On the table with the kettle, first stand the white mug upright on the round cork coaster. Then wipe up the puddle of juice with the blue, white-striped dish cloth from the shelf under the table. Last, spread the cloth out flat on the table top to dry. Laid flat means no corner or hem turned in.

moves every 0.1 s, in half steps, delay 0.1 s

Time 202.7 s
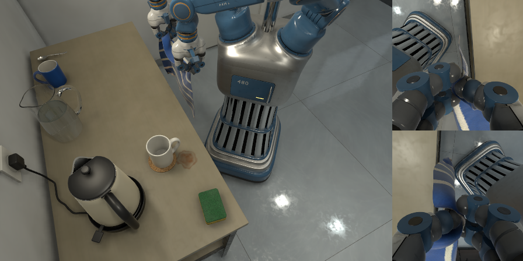C556 R466643465510599504585489552000t500493611i516508614m484509613e500540507 L489643417501600500407500464000t500508611i518494614m483493614e563571408

hold
hold
hold
hold
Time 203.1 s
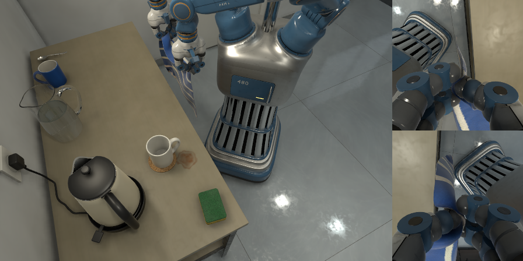C556 R466643465510599504585489552000t500493611i516508614m484509613e500540507 L489643417501600500407500464000t500508611i518494614m483493614e563571408

hold
hold
hold
hold
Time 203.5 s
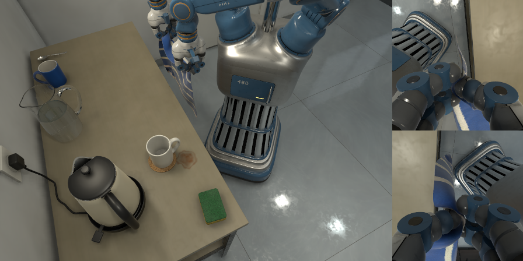C556 R466643465510599504585489552000t500493611i516508614m484509613e500540507 L489643417501600500407500464000t500508611i518494614m483493614e563571408

hold
hold
hold
hold
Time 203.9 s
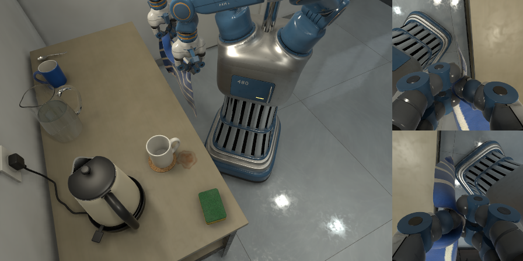C556 R466643465510599504585489552000t500493611i516508614m484509613e500540507 L489643417501600500407500464000t500508611i518494614m483493614e563571408

hold
hold
hold
hold
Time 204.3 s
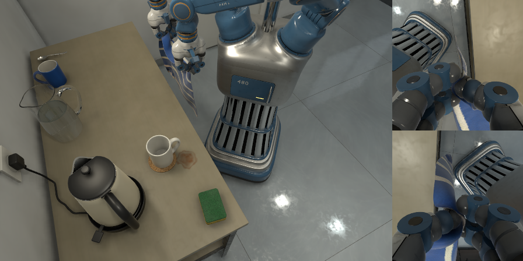C556 R466643465510599504585489552000t500493611i516508614m484509613e500540507 L489643417501600500407500464000t500508611i518494614m483493614e563571408

hold
hold
hold
hold
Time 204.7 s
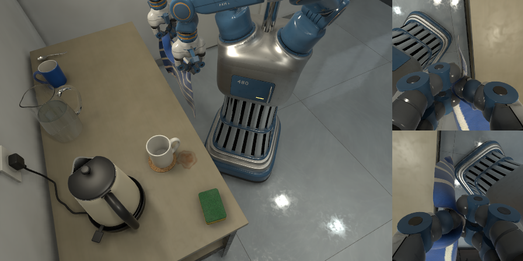C556 R466643465510599504585489552000t500493611i516508614m484509613e500540507 L489643417501600500407500464000t500508611i518494614m483493614e563571408

hold
hold
hold
hold
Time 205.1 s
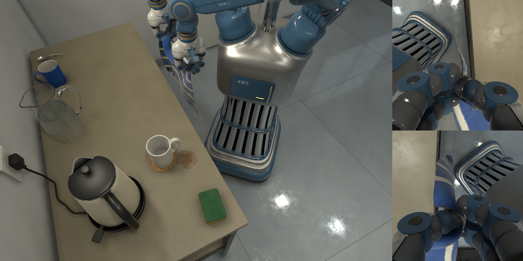C556 R466643465510599504585489552000t500493611i516508614m484509613e500540507 L489643417501600500407500464000t500508611i518494614m483493614e563571408

hold
hold
hold
hold
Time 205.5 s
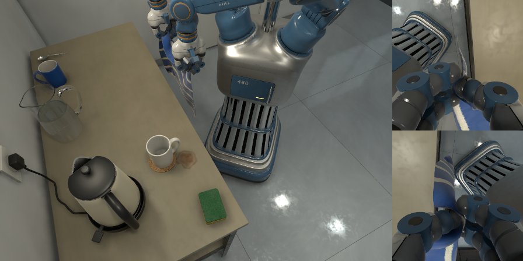C556 R466643465510599504585489552000t500493611i516508614m484509613e500540507 L489643417501600500407500464000t500508611i518494614m483493614e563571408

hold
hold
hold
hold
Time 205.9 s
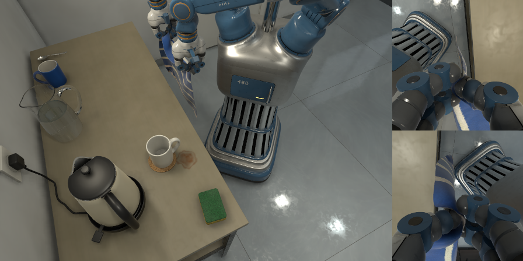C556 R466643465510599504585489552000t500493611i516508614m484509613e500540507 L489643417501600500407500464000t500508611i518494614m483493614e563571408

hold
hold
hold
hold
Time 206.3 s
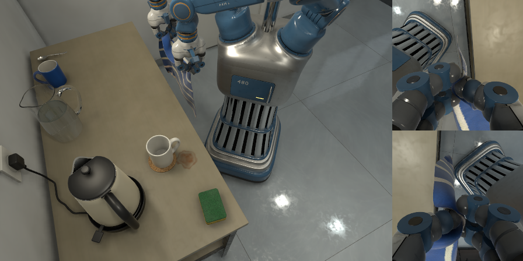C556 R466643465510599504585489552000t500493611i516508614m484509613e500540507 L489643417501600500407500464000t500508611i518494614m483493614e563571408

hold
hold
hold
hold
hold
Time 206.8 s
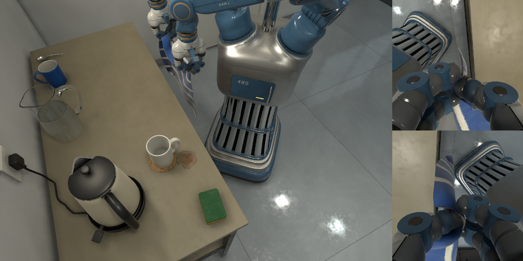C556 R466643465510599504585489552000t500493611i516508614m484509613e500540507 L489643417501600500407500464000t500508611i518494614m483493614e563571408

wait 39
R486524495500508504500 L486524497500492504500
R471550491501518506500 L471550493499482508500
R467560487501520506500 L467560487497480510500
R467556485499520508500 L465556487497480512500
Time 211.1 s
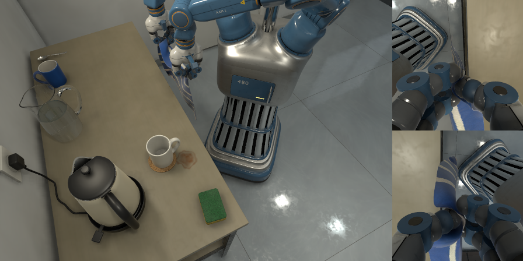C556 R461650463508600504589491544000t500493611i516508614m484509614e496541503 L485650416497600499410497456000t500508611i518494614m483493614e561573408

R465552485499522508500 L465552489497478512500e478532496
R461550486499524506500 L461550489499476514500
R456550484499524506500 L457548486499476514500
R456546484499524506500 L454544484497476514500
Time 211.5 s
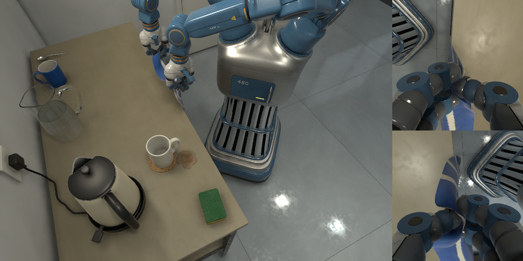C556 R453662460503600502596496528000t500493611i516508614m484509614e485545493 L476662413487599496420488442000t500508611i518494614m483493614e556580407

R454542482499524506500 L452540484497476516500
R450540480497524506500 L450536484497478516500
R450534480497522506500 L450532482500478518500
R450528480495522507500 L450526480500478522500
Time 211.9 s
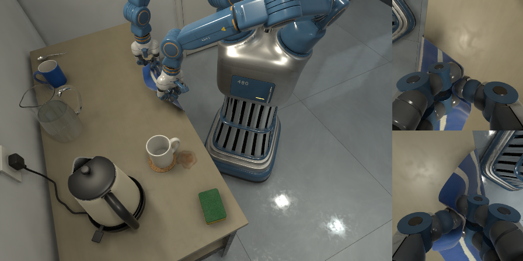C556 R442672455499600500600500510000t500493611i516508614m484509614e475551483 L465671409477597492433478429000t500508611i518494614m483493614e549587409

R450522478495522509500 L450520480500480526500
R446522477495522509500 L446518481500480526500
R444522475495522509500 L444520477500478524500
R444522477495522509500 L442520477500478526500
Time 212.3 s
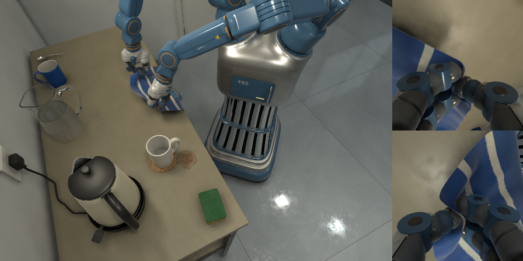C556 R430677450494600497600506492000t500493611i516508614m484509614e468557477 L453676405461591487451468419000t500508611i518494614m483493614e545592411

R444520477493524509500 L442518477500480526500
R448520479495522509500 L448516479500480524500
R469512487496512504500 L469510489499488514500
R489502495498504502500 L490502497
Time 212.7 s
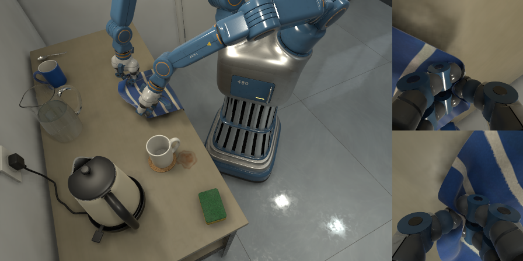C556 R419682445488599495596511476000t500493611i516508614m484509614e463564472 L442680400449584481470462413000t500508611i518494614m483493614e539599415

hold
hold
hold
L500500500
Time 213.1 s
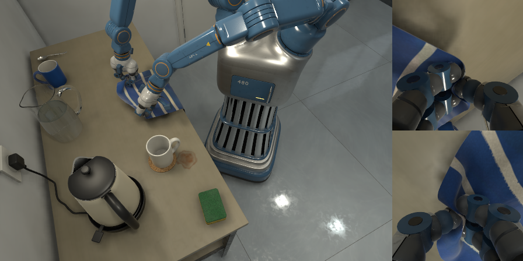C556 R418682445487599495596511475000t500493611i516508614m484509614e462564471 L441680400448583480471461413000t500508611i518494614m483493614e538600416

hold
hold
hold
hold
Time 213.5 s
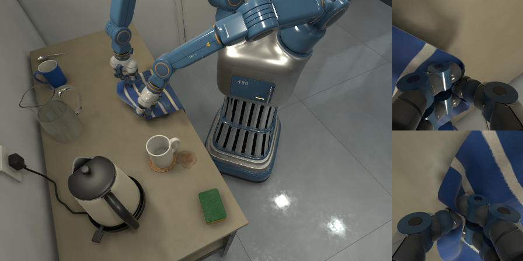C556 R418682445487599494596511475000t500493611i516508614m484509614e462564471 L441680400448583480471461413000t500508611i518494614m483493614e538600416

hold
hold
hold
hold
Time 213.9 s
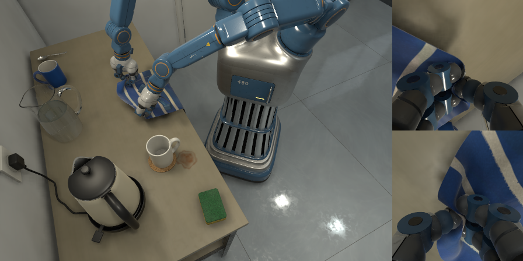C556 R418682445487599495596511475000t500493611i516508614m484509614e462564471 L441680400448583480471461413000t500508611i518494614m483493614e538600416

hold
hold
hold
hold
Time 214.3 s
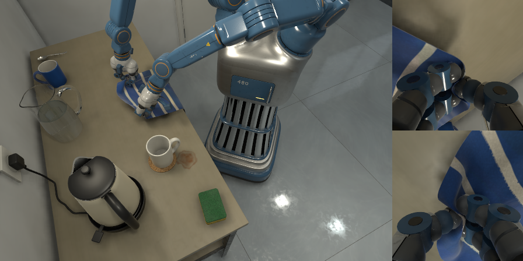C556 R418682445487599495596511475000t500493611i516508614m484509614e462564471 L441680400448583480471461413000t500508611i518494614m483493614e538600416

hold
hold
hold
hold
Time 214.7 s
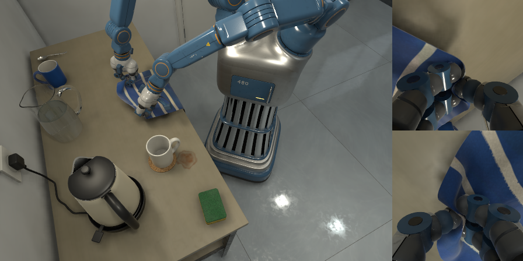C556 R418682445487599495596511475000t500493611i516508614m484509614e462564471 L441680400448583480471461413000t500508611i518494614m483493614e538600416

hold
hold
hold
hold
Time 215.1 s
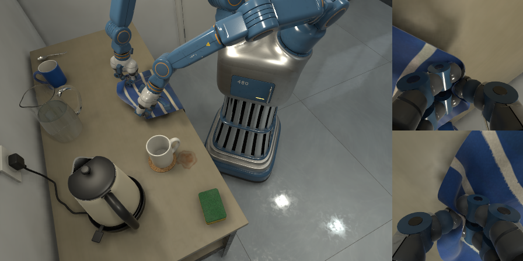C556 R418682445487599495596511475000t500493611i516508614m484509614e462564471 L441680400448583480471461413000t500508611i518494614m483493614e538600416

hold
hold
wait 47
R475504490498502502500 L475502488497498514500
R450508478495504507500 L450506476494496527500
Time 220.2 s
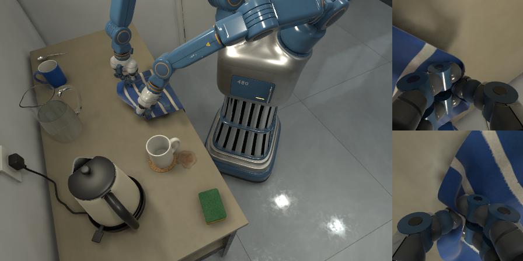C556 R418682445487599495596511475000t500493611i516508614m484509614e462564471 L441680400448583480471461413000t500508611i518494614m483493614e538600416

R439510473493506509500 L439510473493494529500
R440510475495506509500 L439508473493494529500
R442508475495506509500 L442506475493496531500
R444508475495506509500 L442508475493496531500
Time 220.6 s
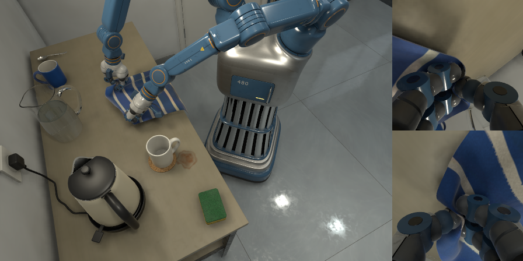C556 R406684439482598491595515471000t500493611i516508614m484509614e458571469 L429682394433570474483452414000t500508611i518494614m483493614e533609421

R450508478495504509500 L444506479492498527500
R458506482495504507500 L454504484494498523500
R477502490 L477502486
R494500499 L493502493498498504500
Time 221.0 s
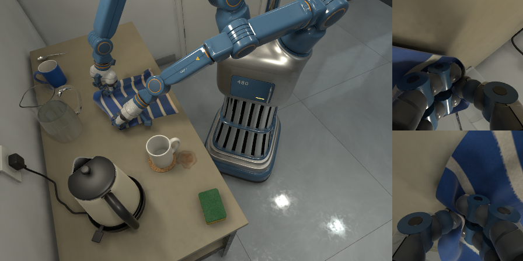C556 R395686434476596488592519467000t500493611i516508614m484509614e454577467 L418683390422554470495446416000t500508611i518494614m483493614e529625427

hold
hold
hold
hold
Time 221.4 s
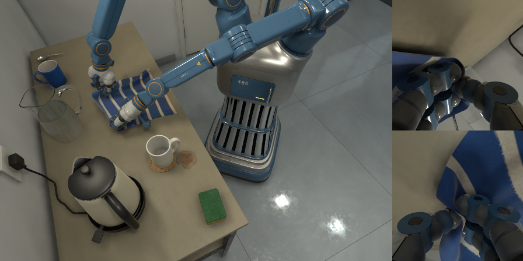C556 R394686434476596488592519466000t500493611i516508614m484509614e454578467 L417684389421553469496445416000t500508611i518494614m483493614e529629427

hold
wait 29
R498498500t500501499i499499499m501499499 L498496500t500498498i497501499m501501498
R496496502500500502500t500489503i499510502m501510502 L498494498500502500500t500511503i497488503m501490502
R494496503t500477505i499520503m501518503 L500494496t500523505i497479504m502481503
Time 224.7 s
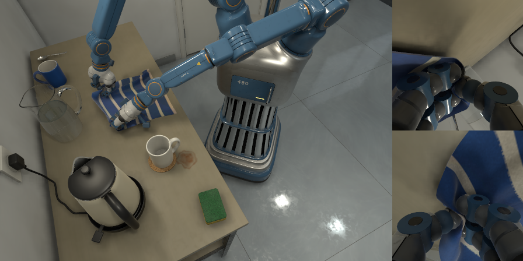C556 R394686434476596488592519466000t500492611i516508614m484509614e454578467 L417683389421553469496445416000t500508611i518494614m483493614e529630428

R494494503t500474504i499523503m500520503 L501494494t500526504i498477503m501478503
R494496503t500480503m500517503 L499494492t500519502m501483502
R494494503i500512501m500512501 L499492492i500486501m500487502
R494496503 L501492494m500492501
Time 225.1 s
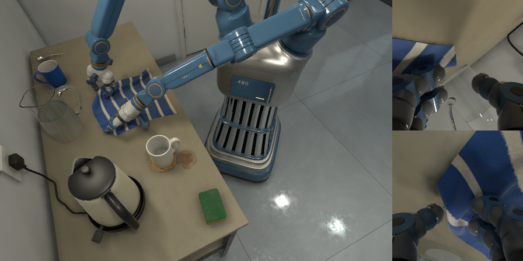C556 R392685434475596488592520467034t500470615i515527617m485526617e454578468 L416682388421553470496445416033t500530616i516475617m485475616e530631427

R492494503 L501490494
R492494503 L501490494
R494492503 L501488494
R494486505 L501482492
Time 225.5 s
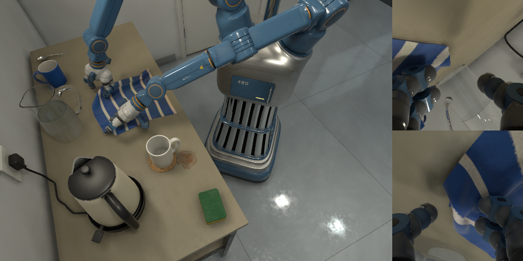C556 R391684435475596488592520467045t500465616i515533617m485533617e453578468 L417680386421553470496445416044t500534616i516467617m485467617e530630426

R492478505 L499474492
R492466505 L501464494
R494452505 L504456496
R497438506 L506446497
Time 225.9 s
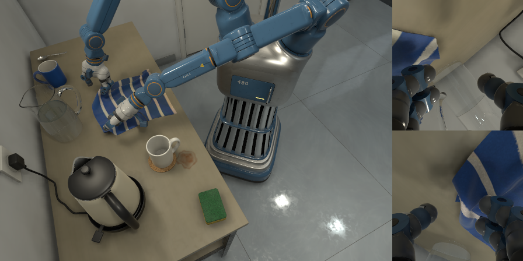C556 R389679436475596488592520467045t500465616i515533617m485533617e454576470 L417675384421553470496445416045t500535616i516466617m485467618e531626424

R503430510 L510440501
R511426515 L519434506
R518428516 L527434508
R513454513 L520458504
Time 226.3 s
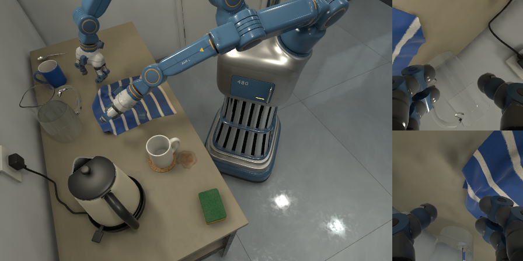C556 R390664438475596488592520466045t500465616i515533617m485533617e459567475 L419662384421553470496445416045t500535616i516466617m485467618e533609421

L508488503
hold
L498500500
hold
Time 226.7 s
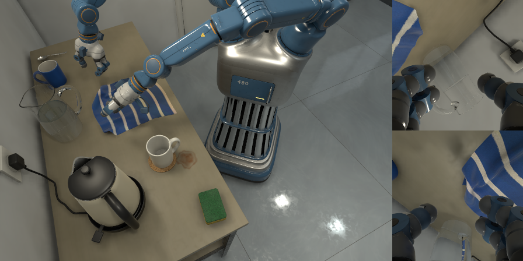C556 R391659439475596488592520467045t500465616i515533617m485533617e462563477 L421657385421553470496445416045t500535616i516466617m485467618e534601422

hold
R493508495t500503500i500498501m500498501 L526462504503500492500
R489516489500498500500t500509500i500492501m500493501 L553426509507498483500
R491516489t500512500i500488500m500489500 L566410516507500483500e563410464
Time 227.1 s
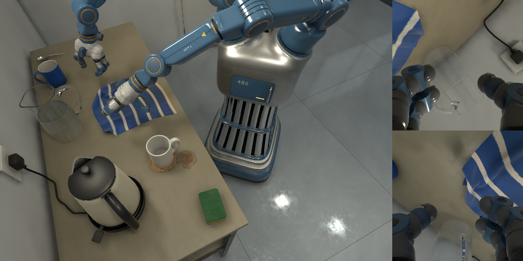C556 R391659439475596488592520467045t500465616i515533617m485533617e461564476 L424654385422555470495446416045t500535616i516466617m485467618e536597420

R491518491500498500500t500513500i500487500m500487500 L568418520507502483500
R489518489500498500500t500512499i500487499m500487499 L570426518508500479500
R489520489500498500500t500504498i500495498m500496498 L572434520508500475500
R489518489t500502499i500497499m500497499 L576442521510502473500
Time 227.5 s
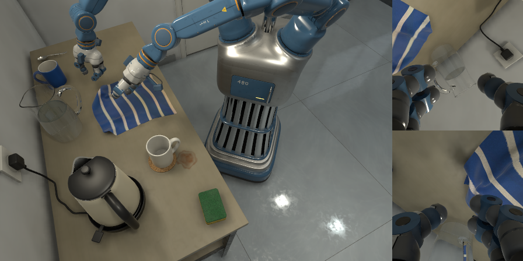C556 R388663436475596488593520468021t500478616i515521618m485522618e458568474 L438636389430566473488452413045t500535616i516466617m485467618e550579414

R491518489500498500500t500501499i500498499m500499499 L580446523511500471500
R489518489t500507497i500494498m500494498 L585448524513500469500
R489520489500498500500t500511495i500490496m500490496 L587446526511500471500
R489518489t500501501i500498501m500497501 L589446526511502471500
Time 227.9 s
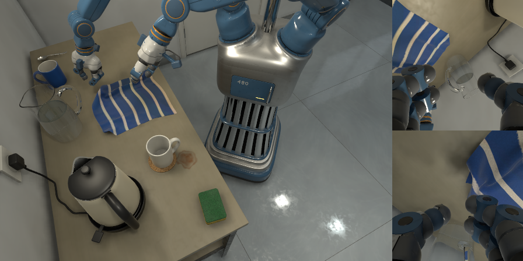C556 R386668434476596488593520469013t500482615i515517617m485518616e455573472 L456623393446581479479463410045t500535616i516466617m485467618e562568412

R491518489500498502500t500499501i500499500m500500501 L591446526511502471500
R491518489t500496503i500503502m500503502 L591446526511500471500
R489516489500498500500t500500501i500499500m500499500 L582450523510500473500
R493510495t500505498i500496498m500496498 L550470516507500483500
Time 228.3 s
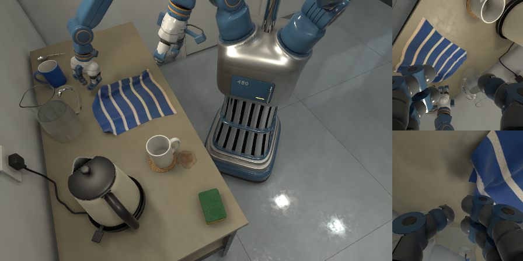C556 R384672431475596488593520471007t500484614i515514616m485515616e453577470 L476612399464592486472475407045t500535616i516466617m485467618e572560413

Rt500499500i500501500m500500501 L517490507
Rt500498501i500503501m500502501
hold
R500502500
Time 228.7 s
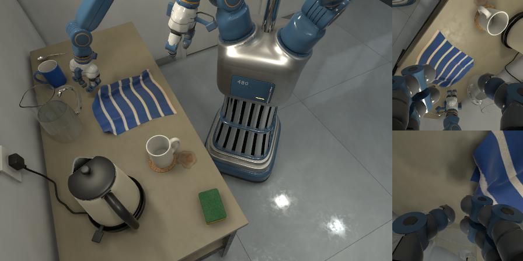C556 R383674430476596487594520471006t500485614i515513616m485514617e452579469 L482608401471595489471480406045t500535616i516466617m485467618e575557414

R494518503t500499501i500501501
R490538503
R494546503502500502500
R502544502
